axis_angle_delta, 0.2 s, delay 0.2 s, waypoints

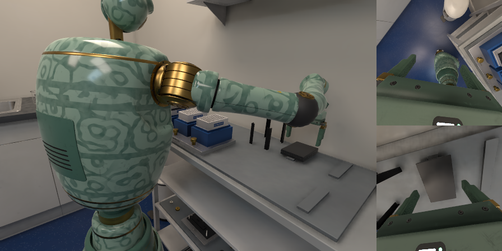R 516 -529 87, -1 0 -100, -36 -93 0, 106. L 380 345 219, 0 0 -100, 29 -96 0, 110. Base. Camera -368 -533 400, 80 50 -33, 53 -85 1

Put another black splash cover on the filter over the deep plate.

right position: 0.0 0.1 -1.9; rotation: 0.00 -0.93 0.36 0.4
left position: 0.0 0.0 0.0
base: 0.0 0.0 0.0
